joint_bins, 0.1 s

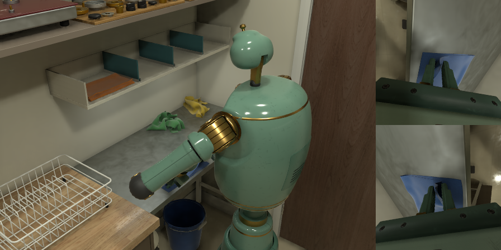R joints 70 31 -118 124 46 -100 53, 363 -116 885, 56 0 -83, -83 -1 -56, 16. L joints 49 42 -95 126 39 -101 34, 363 145 886, 56 0 -83, 83 0 56, 16. Torso joints 413. Base. Camera -548 1148 1919, 54 -69 -48, -79 -61 -1

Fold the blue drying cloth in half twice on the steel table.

128 128 128 128 128 128 128 36 128 128 128 128 128 128 128 37 128 128 128 128
